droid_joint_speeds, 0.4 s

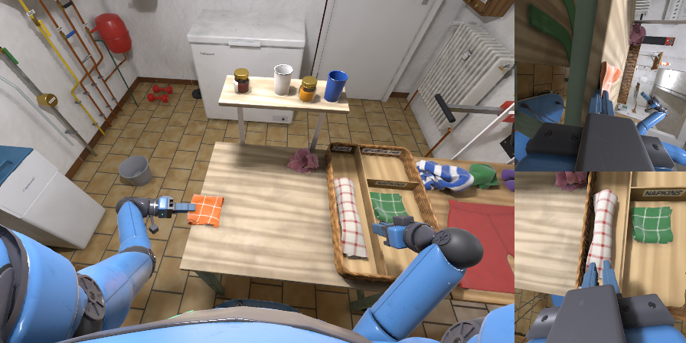R joints 38 -9 138 28 -109 -38, 388 -327 185, 50 18 -85, 27 -96 -5, 13. L joints 41 21 49 61 -104 -35, 476 305 11, 26 -90 -35, -1 -37 93, 3. Torso joints 701. Base. Head 6 54. Camera 103 8 817, 58 6 -81, 10 -99 0

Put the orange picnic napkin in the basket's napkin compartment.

[0.00, 0.00, 0.00, 0.00, 0.00, 0.00, 0.86, 0.01, -0.02, 0.05, -0.01, -0.01, 0.02, 0.96, 0.000, 0.000, 0.000, 0.000, 0.00, 0.00]
